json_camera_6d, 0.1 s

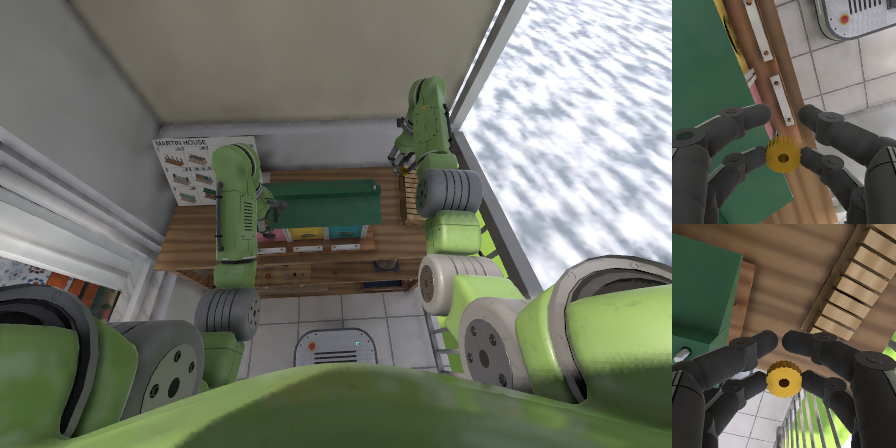R 233 -203 793, 0 50 86, 93 -31 18, 2, tips 18 -11 143, 18 7 141, -18 20 146, -18 -20 146. L -214 -3 699, 0 50 87, -28 83 -48, 19, tips 19 18 147, 18 -17 146, -18 -19 147, -18 19 147. Base. Camera 890, 0 -50 -87
{"right": {"position": [0.233, -0.203, 0.793], "rotation": [-0.357, -0.807, 0.471, 0.934, -0.307, 0.182], "gripper": 0.002, "thumb": [0.018, -0.011, 0.143], "index": [0.018, 0.007, 0.141], "middle": [-0.018, 0.020, 0.146], "ring": [-0.018, -0.020, 0.146]}, "left": {"position": [-0.214, -0.003, 0.699], "rotation": [0.961, 0.240, -0.138, -0.277, 0.831, -0.482], "gripper": 0.019, "thumb": [0.019, 0.018, 0.147], "index": [0.018, -0.017, 0.146], "middle": [-0.018, -0.019, 0.147], "ring": [-0.018, 0.019, 0.147]}, "base": [0.000, 0.000, 0.000]}

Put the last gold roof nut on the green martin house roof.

{"right": {"position": [0.233, -0.203, 0.793], "rotation": [-0.357, -0.807, 0.471, 0.934, -0.307, 0.182], "gripper": 0.003, "thumb": [0.019, -0.012, 0.142], "index": [0.018, 0.008, 0.141], "middle": [-0.018, 0.004, 0.141], "ring": [-0.018, -0.005, 0.141]}, "left": {"position": [-0.214, -0.003, 0.699], "rotation": [0.961, 0.239, -0.140, -0.277, 0.832, -0.481], "gripper": 0.019, "thumb": [0.019, 0.018, 0.146], "index": [0.018, -0.017, 0.146], "middle": [-0.018, 0.017, 0.127], "ring": [-0.018, -0.017, 0.127]}, "base": [-0.002, 0.004, 0.000]}
